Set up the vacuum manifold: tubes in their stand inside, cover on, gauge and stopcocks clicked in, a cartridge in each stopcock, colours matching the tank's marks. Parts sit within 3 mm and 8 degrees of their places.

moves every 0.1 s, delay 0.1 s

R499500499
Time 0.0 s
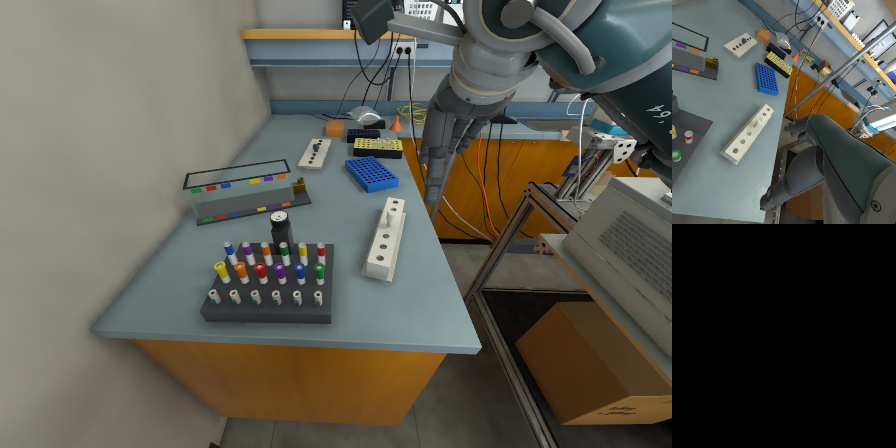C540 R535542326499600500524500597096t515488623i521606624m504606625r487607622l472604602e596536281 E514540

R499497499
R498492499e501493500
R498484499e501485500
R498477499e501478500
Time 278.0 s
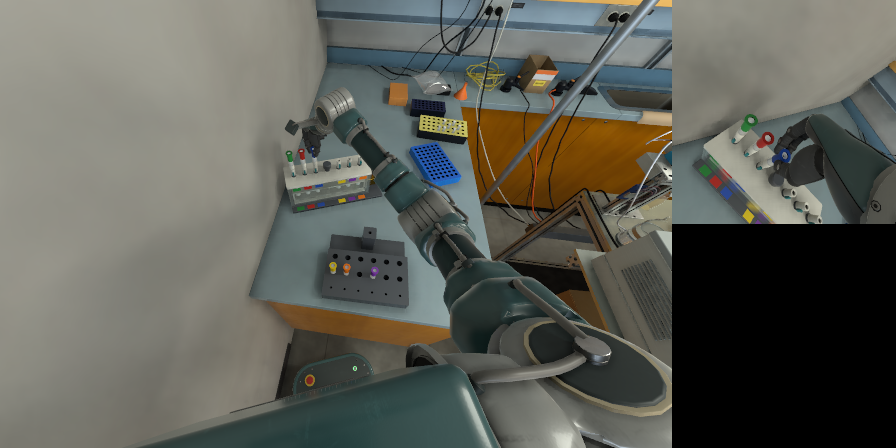C559 R486630396499600500452500588006t515536624i524556625m506558625r490543556l478542551e547600311 E487558

hold
R499501499t501504499i499498500m500498500
Rt499500500i500500501m500500501
Rt500499500i500501500m500501500
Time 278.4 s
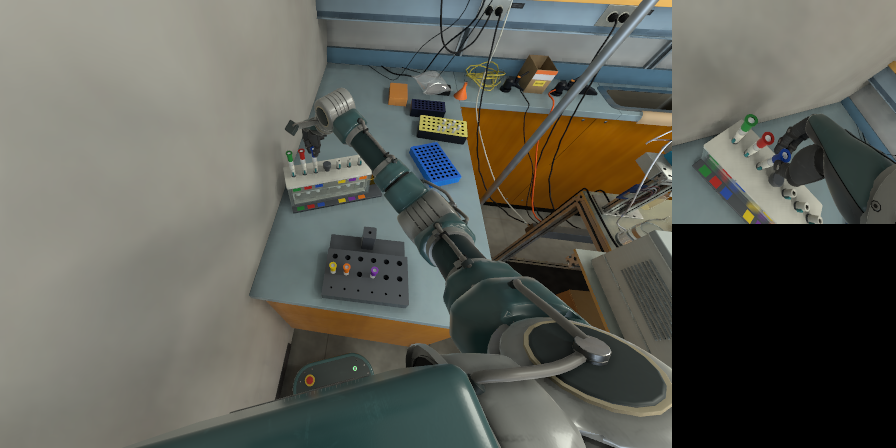C559 R486630396499600500452500588007t515535624i524557625m506558625r490543556l478542551e547600311 E487558

Rt500498500i500502499m500502499
Rt500498500i500503499m500503499
Rt500497500i500503500m500503500
Rt500492500i500509501m500508501r500498504l501498502
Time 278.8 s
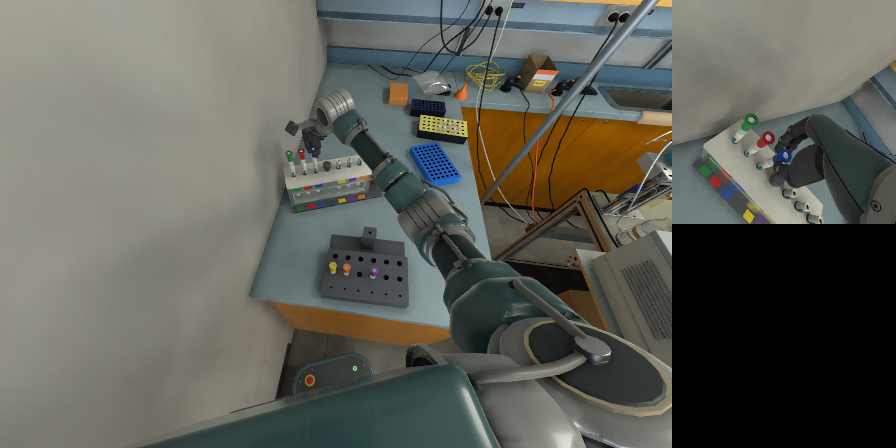C559 R486631396499600500452500588012t514533624i524559625m506561624r490543556l478542551e547600311 E487558

Rt501492500i500509501m500508501r500499503l500499503
Ri500507500r500498507l501498505
Rr500500504l500500504
Rr500500504l500500502
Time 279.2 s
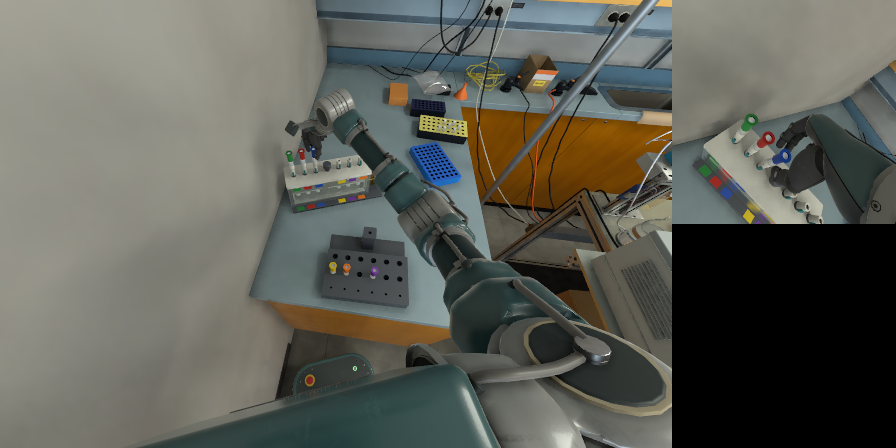C559 R486631396499600500452500588029t515525624i524568625m506569625r490541561l478540555e547600311 E487558

Rr500500502l500500502
R499493498r500500502
R499482498
R501477488500501500500r500500501l501500501
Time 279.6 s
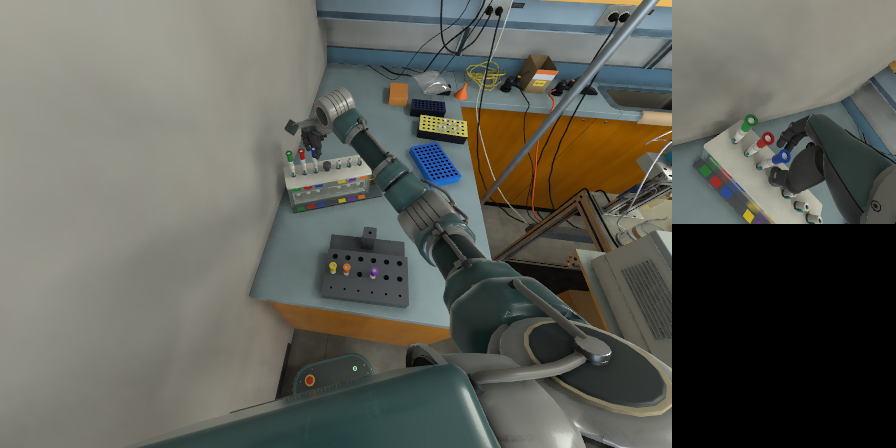C559 R486629396499600500452500588029t515524624i524569625m506569625r490541564l478540558e547600311 E487558

R505483469500502500500r500499501
R508496452500504500500l500500501
R509506445500505500500r500499501l500499501
R509514444500506500500
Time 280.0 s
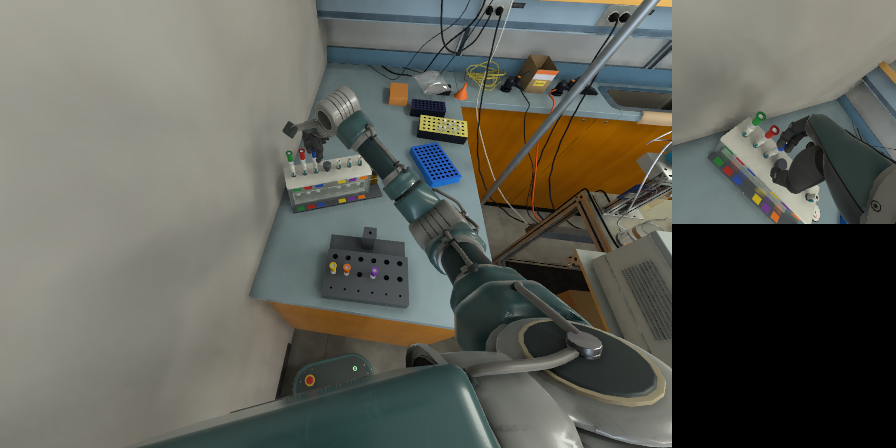C559 R488624383499600501455499590030t515524624i524569625m506569625r490541565l478540559e553604308 E487558

R509519444500507500500
R509522445500508500500
R508523445500508500500
R508524446500508500500
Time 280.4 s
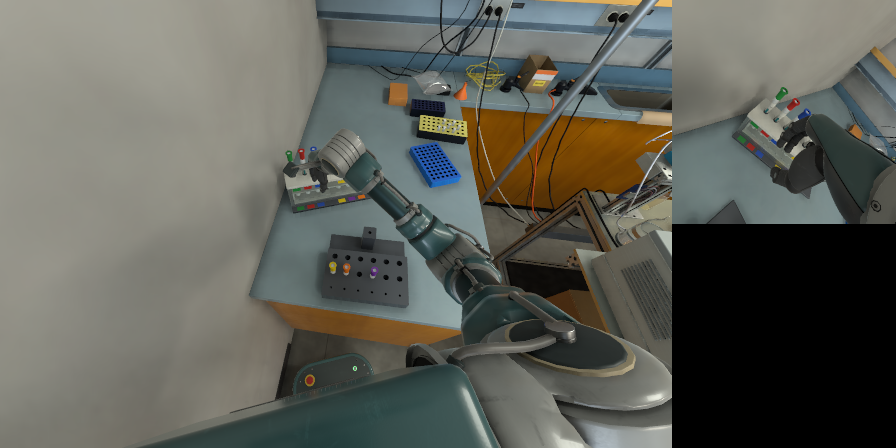C559 R492633359499600502466498594030t515524624i524569625m506569625r490540566l478539559e565617291 E487558

R508525446500508500500e519517465
R508526447500508500500
R508526447500507500500
R508527448500506499500
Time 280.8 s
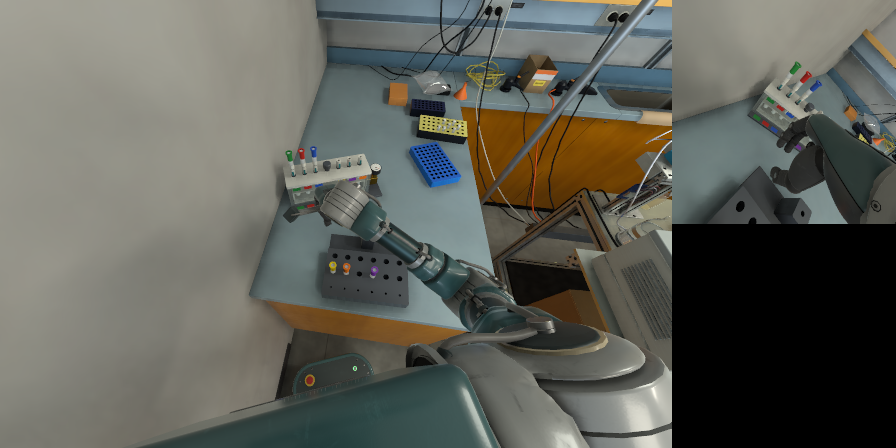C559 R496642340498600503476497597030t515524624i524569625m506569625r490540566l478539559e570622280 E487558

R508528449500506499500
R507527454500505500500
R505523462500504500500
R504518473e510499479
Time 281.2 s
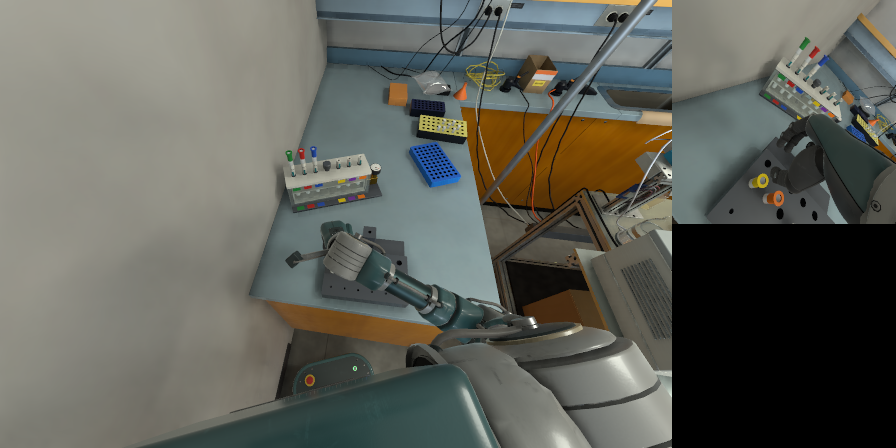C559 R499653321499600504483496598030t515524624i524569625m506569625r490540566l478539559e576626263 E487558

R501511484
R501506492
hold
R499501498
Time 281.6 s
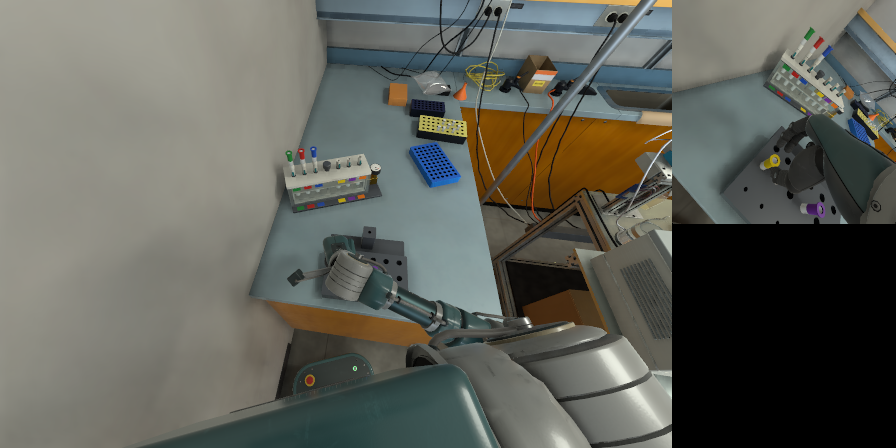C559 R500657315499600504484496599030t515524624i524569625m506569625r490540566l478539559e579627257 E487558

hold
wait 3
R500510500500501500500
R501520500
R500521499
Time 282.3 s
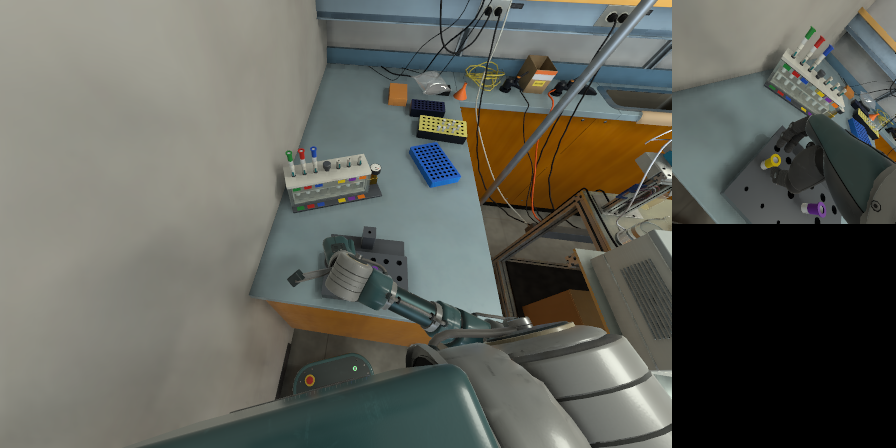C559 R500659315499600503485497599030t515524624i524569625m506569625r490540566l478539559e579627257 E487558

R500514499
R499507499
hold
R499500499
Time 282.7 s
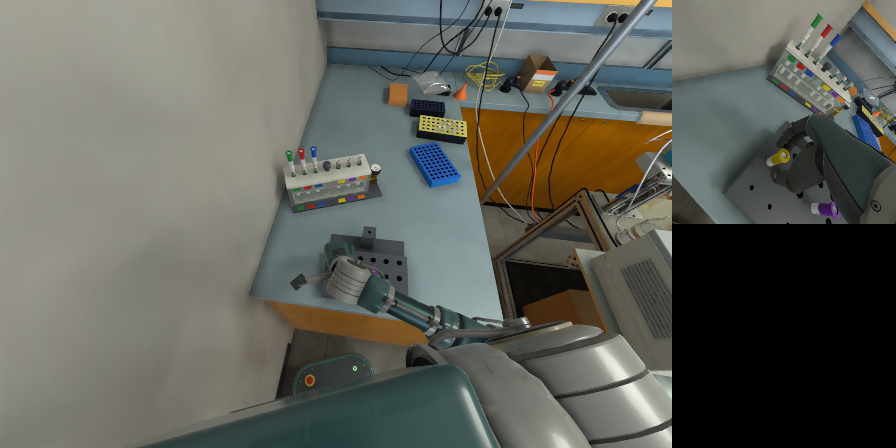C559 R500665316499600503485497599030t515524624i524569625m506569625r490540566l478539559e580627255 E487558

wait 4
R499500499
hold
hold
hold
Rt500505500i500495500m500494500
Rt500511500i500489500m500489500
Rt500511500i500489500m500489500
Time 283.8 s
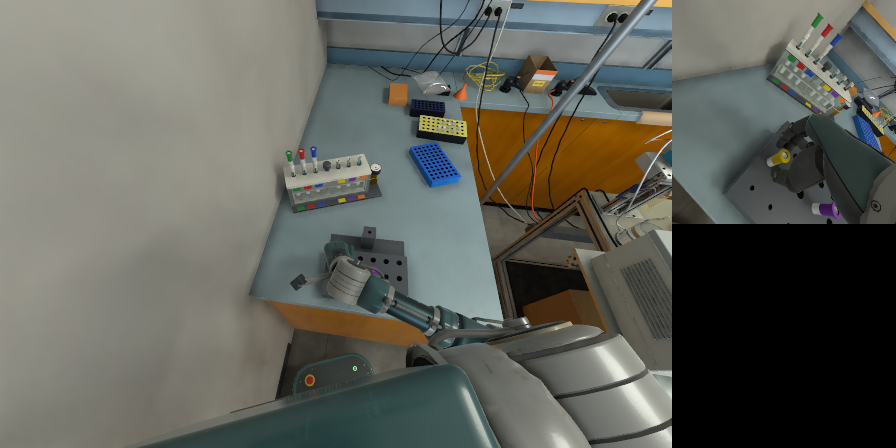C559 R500665316499600503485497599024t515527624i524566625m506566626r490540566l478539559e580627255 E487558

Rt500503499i499498499m500498499
Rt500499500i500498500m500498500
Rt500502499m500498499
Rt501507499i500495500m500495499r500500498l501501498
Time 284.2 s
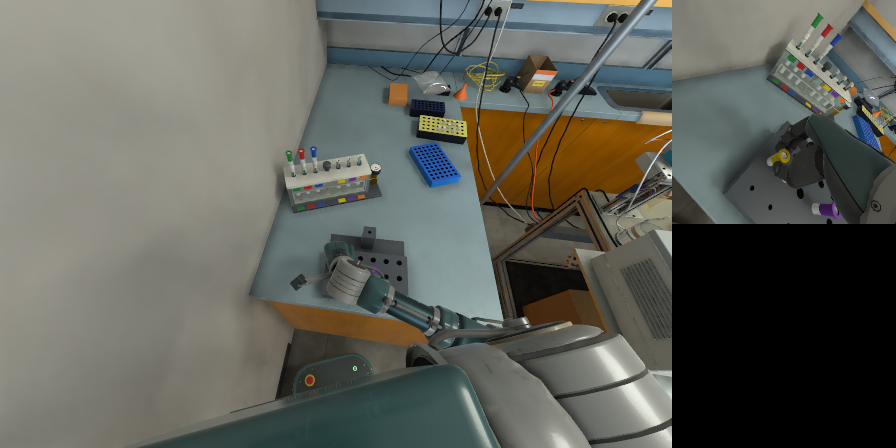C559 R500665316499600503485497599012t515533624i524560625m506559625r490540566l478539559e579627255 E487558

Rt501509498i499495498m500496498r500500497
R499494499m500496498l501501497
R500485499t500507498r500500497
R500477501i499496499m500496499r500500497l500500498
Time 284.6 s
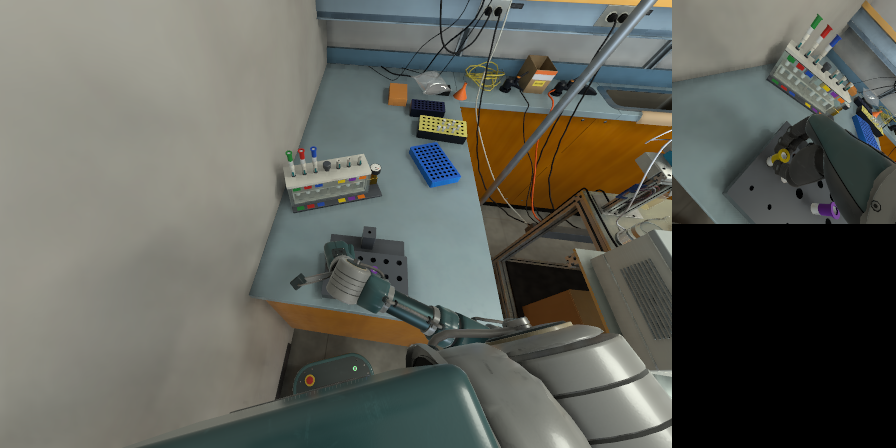C559 R500664316499600503485497599007t515535624i524557625m506557625r490540563l479540557e579627255 E487558

R499473503r500500497l500500498e500498513
R499470514500499500500r500500497l500500498
R500469529500497500500
R501471542500496500500r500501497l500501498
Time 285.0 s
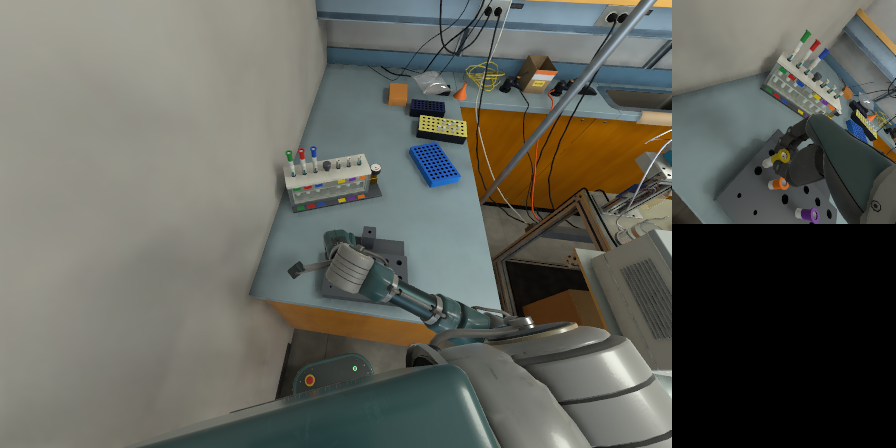C559 R500653320499600503484496599007t515535624i524557625m506557625r490540560l479540554e579626260 E487558

R501473548500495499500
R501475550501494499500
R500476550501494500500r500501499l500501498
R501478550501494500500
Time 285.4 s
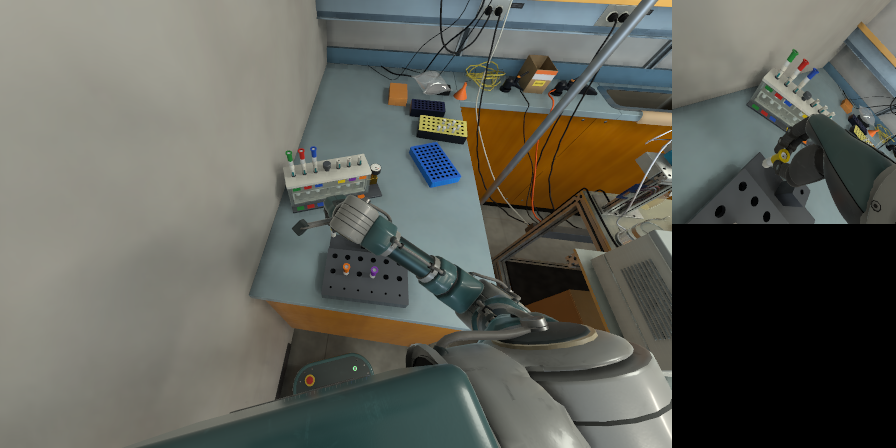C559 R501641342500600503476497597007t515535624i524557625m506557625r490541557l478541552e575621278 E487558

R500479551501493500500
R501480552501493500500r500501499
R501481552501493501500
R501481552501493501500
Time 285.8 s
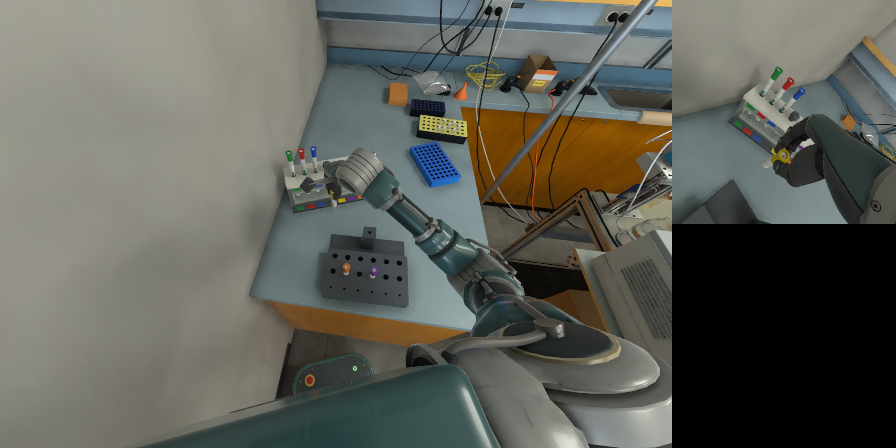C559 R502634361499600503468497595007t515535624i524557625m506557625r490542556l478542551e573616288 E487558

R500482552501493500500
R500484553502494500500
R500486553502494500500
R501488553501495500500
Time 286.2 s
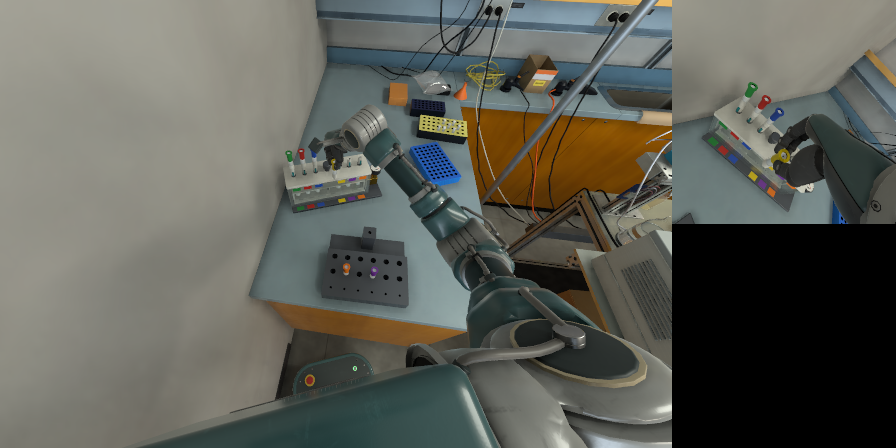C559 R502627383498600504459496591007t515535624i524557625m506557625r490542556l478542551e567608300 E487558

R501489553501495500500
R500492549501496500500
R500495540502497499500
R500498527
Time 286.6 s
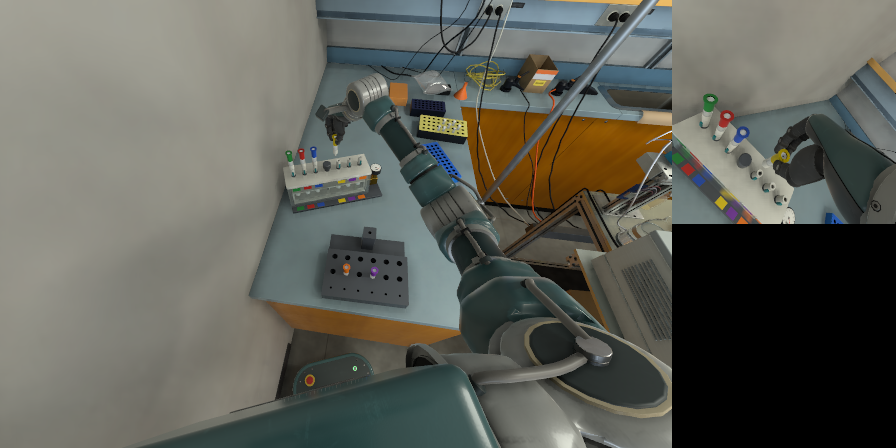C559 R503623404497600504453496588007t515535624i524557625m506557625r490542556l478542551e558597311 E487558

R500500515
R500501506
hold
R499500500
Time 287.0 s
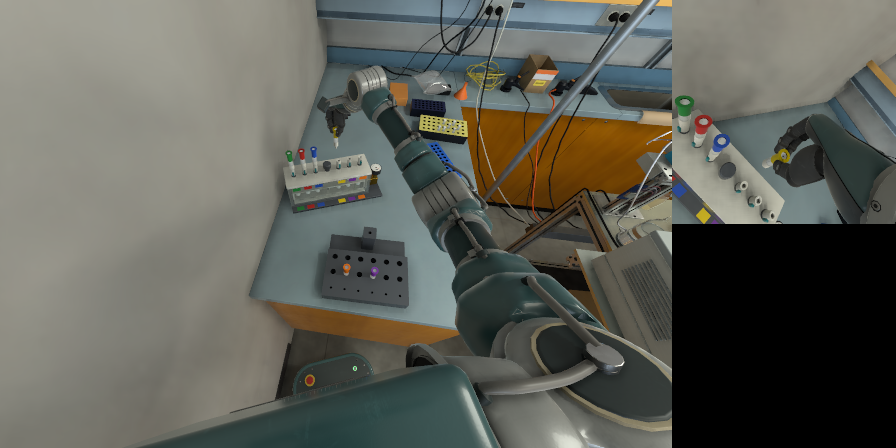C559 R503623411498600505452495588007t515535624i524557625m506557625r490542556l478542551e553592315 E487558

R499499499
hold
R499499498500500500500
hold
R500500493
R502500485499500500500i500497499r499501500
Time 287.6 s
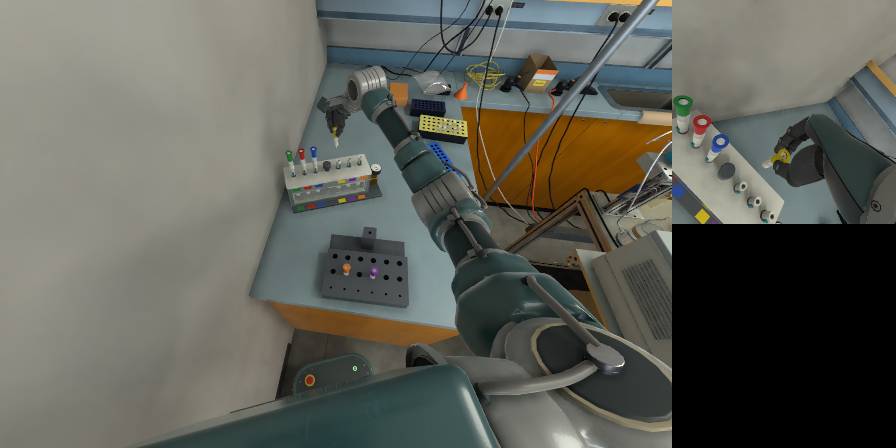C559 R503623411498600505452495588007t515535624i524557625m506557625r490542556l478542551e553593315 E487558

R504501478499500499500
R504502477499500499500
R503504481499500499500
R501505487
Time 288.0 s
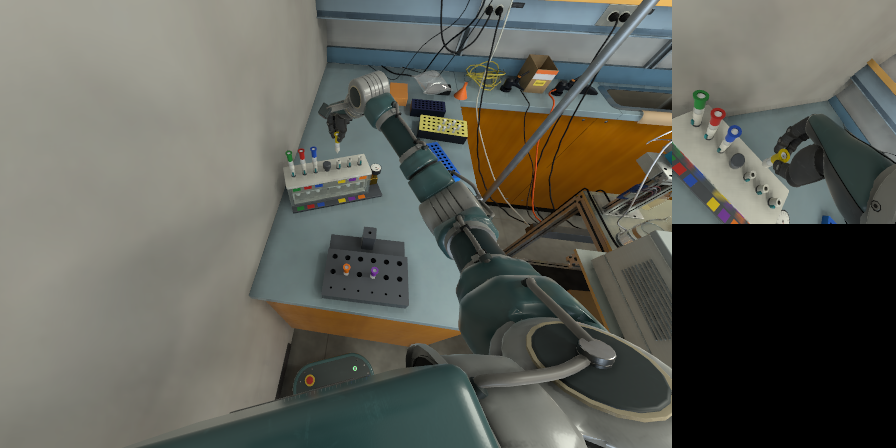C559 R505624403499600504452496588007t515535624i524557625m506557625r489543556l478542551e558597311 E487558

R500504492499500500500
R500502496
R500502497e502498501
R499505498
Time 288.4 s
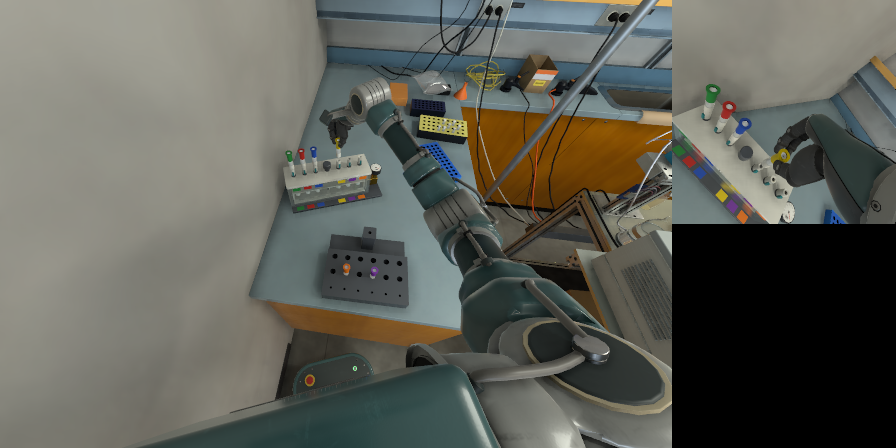C559 R505625401499600503452497588007t515535624i524557625m506557625r489543556l478542551e559598310 E487558

R499506498
R499506498
R499504498
hold
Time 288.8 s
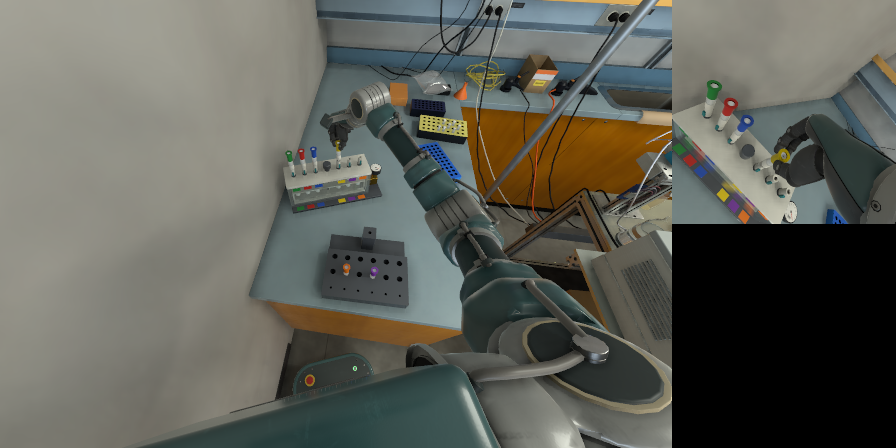C559 R505628401499600503452497588007t515535624i524557625m506557625r489543556l478542551e560599310 E487558

hold
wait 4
R499498498
hold
hold
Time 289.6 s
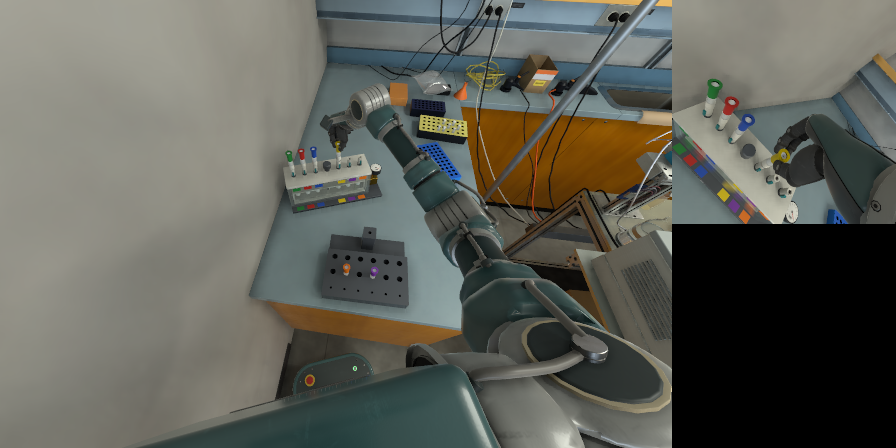C559 R505628400499600503452497588007t515535624i524557625m506557625r489543556l478542551e560599310 E487558

hold
R499503499
R499506499
R499506498
R499502498
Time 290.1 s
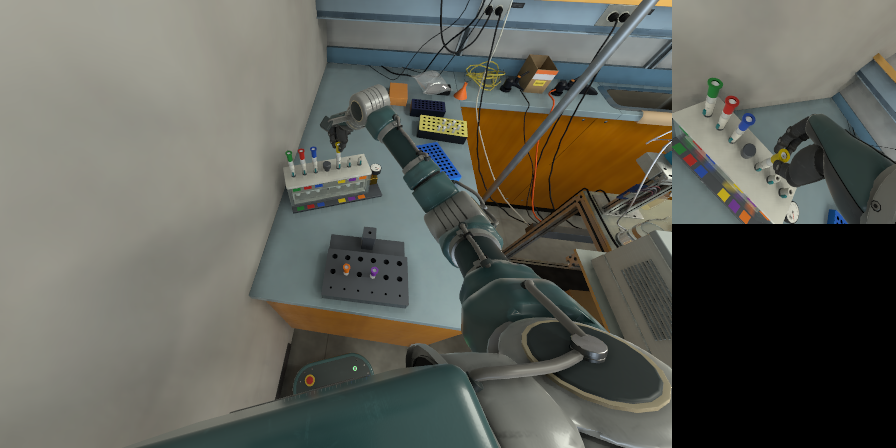C559 R505630401499600503452497588007t515535624i524557625m506557625r489543556l478542551e560599310 E487558

hold
hold
Rt500504499i499499500m500498499
Rt500499500i500500501m500499500
Ri500501500m500501500
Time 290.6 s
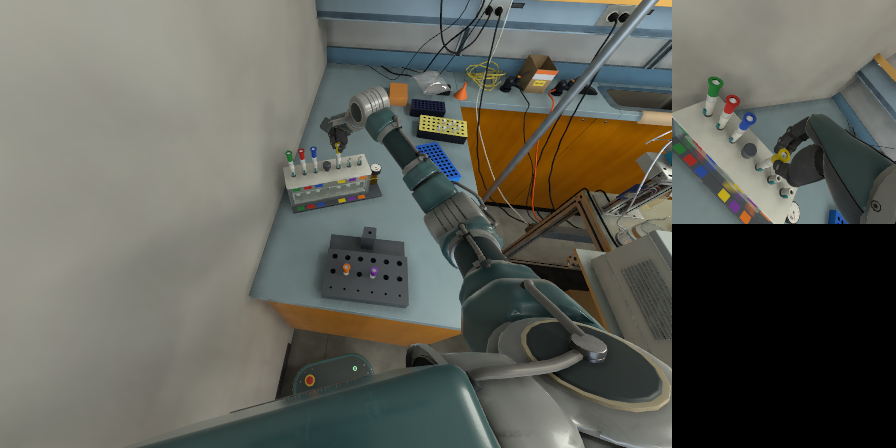C559 R505630401499600503452497588008t515535624i524558626m506557625r489543556l478542551e560600310 E487558

Rt500498500i500501499m500502500
Rt500498500i500503499m500503500
Rt500497500i500503500m500503500
Rt500492500i500510500m500510500r500498503l500499503
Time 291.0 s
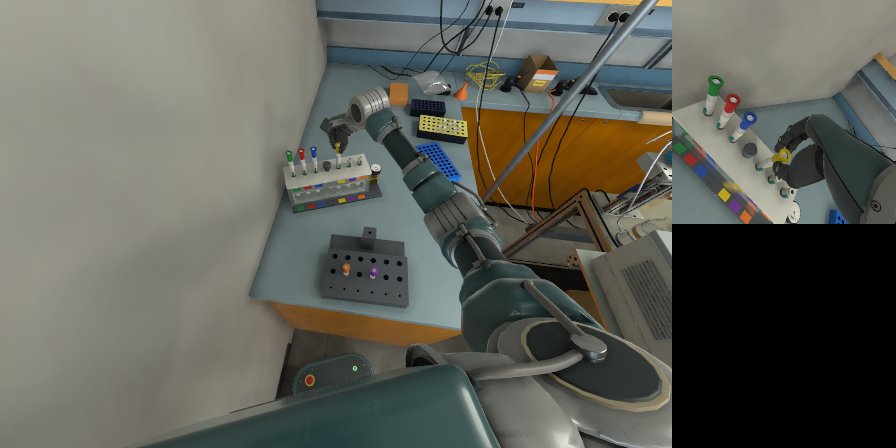C559 R505630400499600503452497588012t515532624i524560625m506559625r489543556l478542551e560600309 E487558

Rr501497504
Rm500507500r500498507l501498506
Rl501499503
Rr500500504l500500503
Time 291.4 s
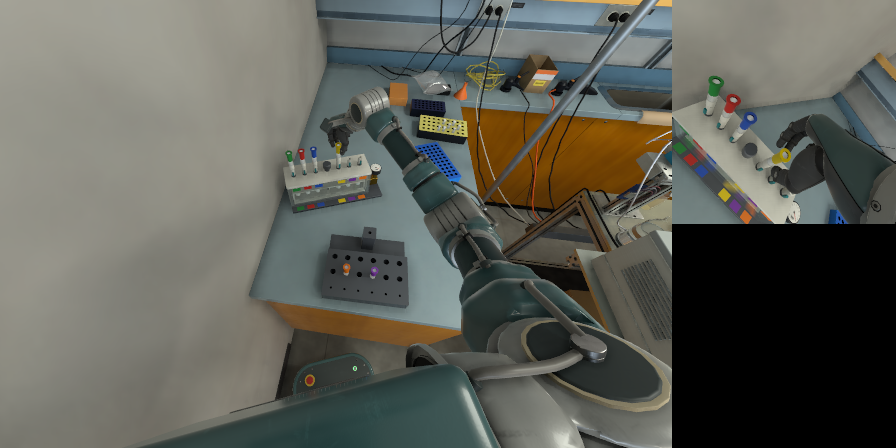C559 R505630400499600503452497588028t515525624i524569625m506569625r490540562l478540556e560600309 E487558

Rl500500502
R499493498r500500502
R499482498
R502477489l501500501
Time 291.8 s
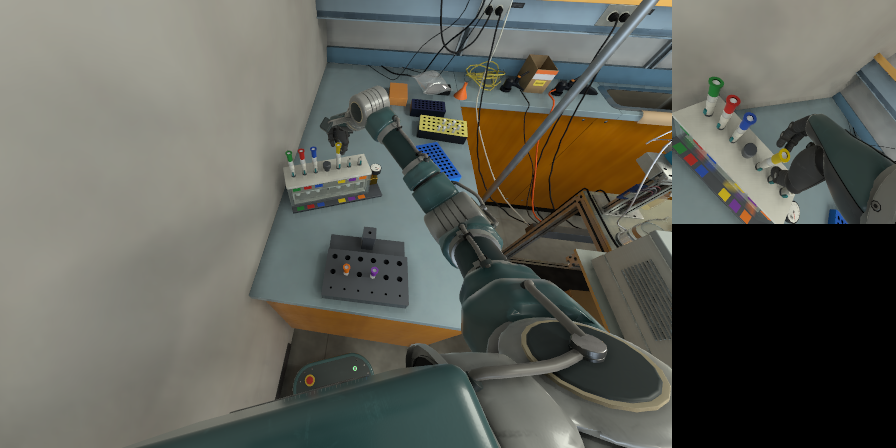C559 R505627400499600503452497588029t515525624i524569625m506569625r490540565l478540558e560599310 E487558

R507482471500502500500r500500501
R512494455500504500500
R515503447500505500500l500499501
R515511445499505500500
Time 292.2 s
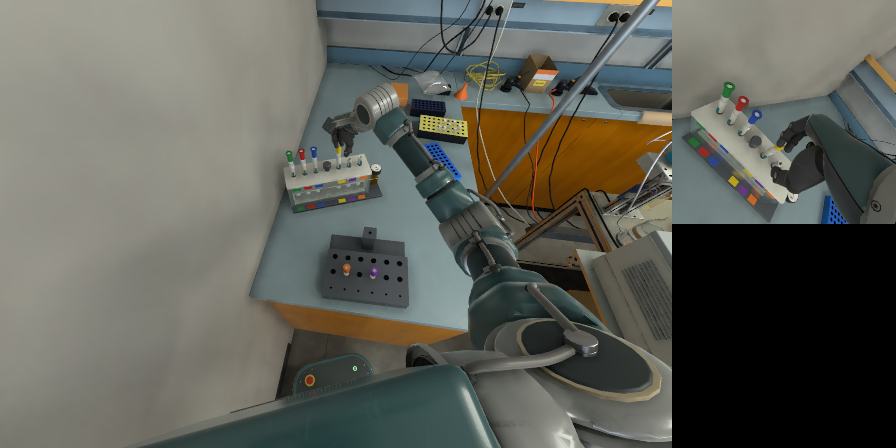C559 R509623388499600504455496589029t515525624i524569625m506569625r490540566l479540559e567602305 E487558

R514516446499505500500
R513519447499506500500
R513520447499507500500
R513521447499507500500
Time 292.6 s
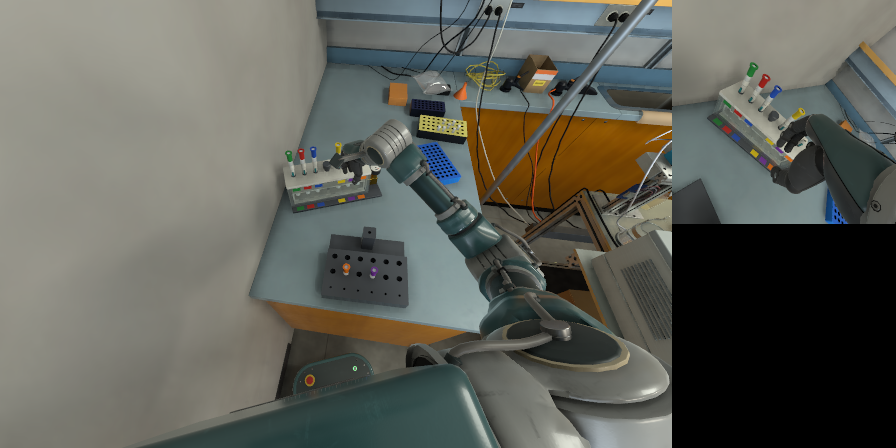C559 R514630367499600504463496593029t515525624i524569625m506569625r490540566l479539560e580609291 E487558

R514521447499507500500e528506461
R514522448499507500500e527503460
R513522449499507500500e526501459
R513523449500507500500
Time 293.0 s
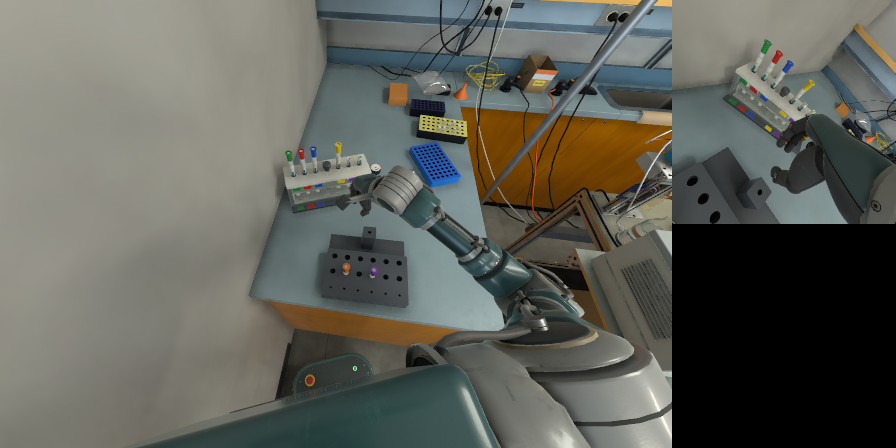C559 R520638346499600503472497596029t515525624i524569625m506569625r490540566l479539560e591612275 E487558

R513524449500506500500
R513525449499506500500
R513525450499505500500
R511524456500504500500
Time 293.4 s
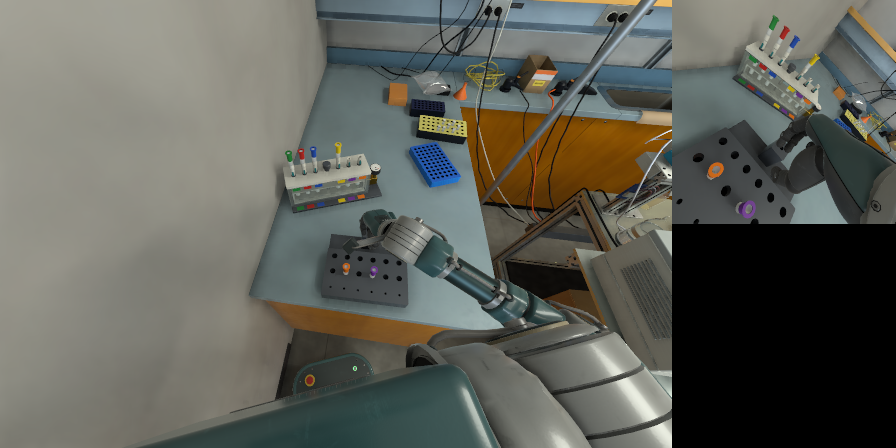C559 R526648326499600503481497598029t515525624i524569625m506569625r490540566l479539560e599612257 E487558

R509521464500503500500
R506516475
R503510485500501499500
R500505493
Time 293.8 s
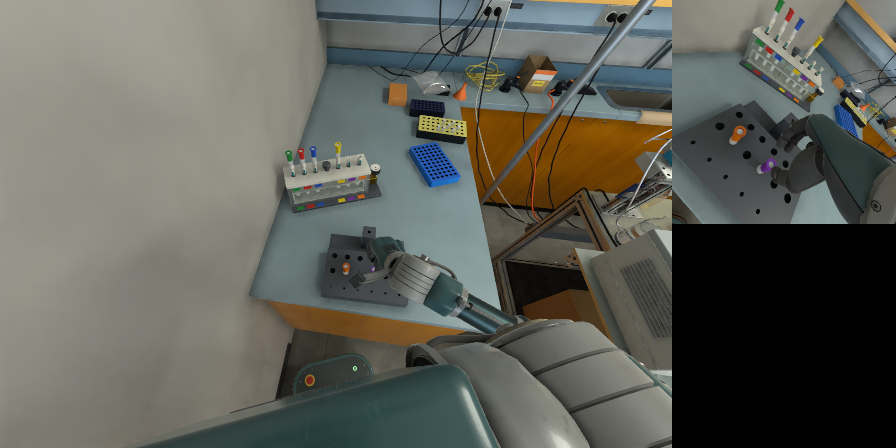C559 R530656313499600504484496599029t515525624i524569625m506569625r490540566l479539560e604609243 E487558

R499502497
R499501498
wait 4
R499500500
hold
R499501500
R499500500
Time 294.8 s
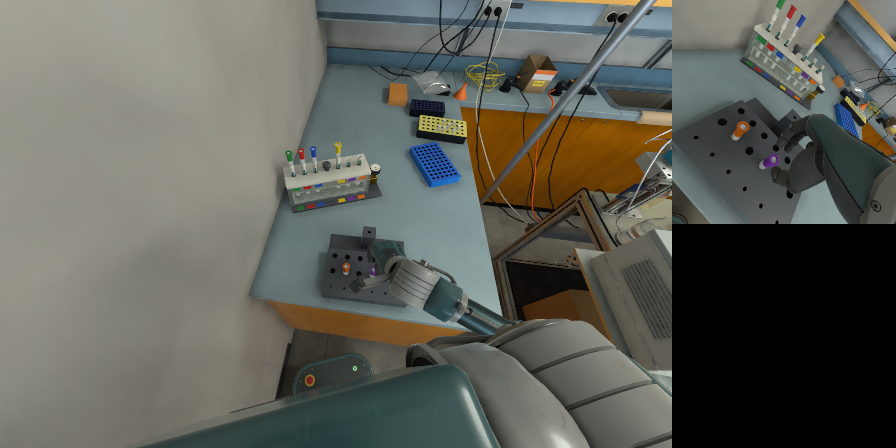C559 R530657312499600504485496599029t515525624i524569625m506569625r490540566l479539560e604609241 E487558

hold
hold
R499511499
R499521499
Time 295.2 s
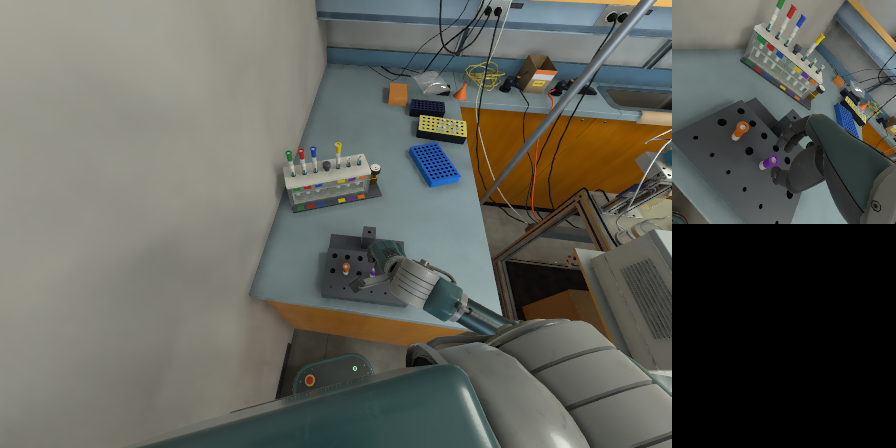C559 R530657312499600504485496599029t515525624i524569625m506569625r490540566l479539560e604609241 E487558

R498521499e498502497
R499514499
R499507499
hold
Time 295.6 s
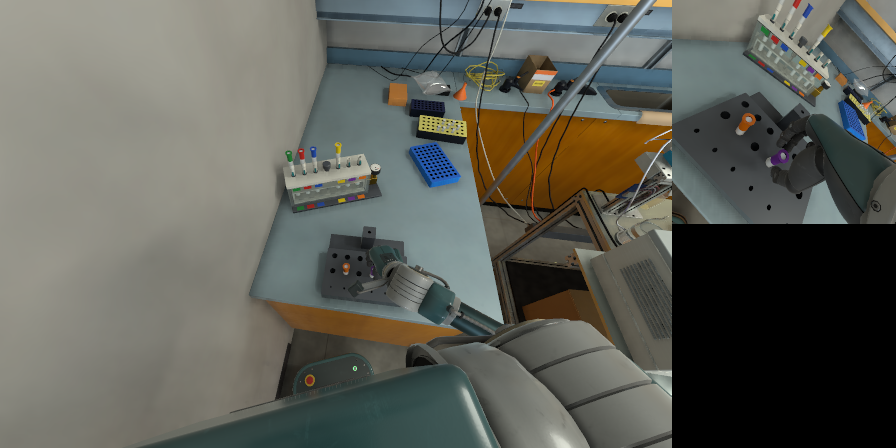C559 R530666312500600503485497599029t515525624i524569625m506569625r490540566l479539560e603610239 E487558

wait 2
Rt500504500i499496500m500495500
Rt500510500i499490500m500489500
Rt500511500i500490500m500489500
Rt500501500i500501500m500499500
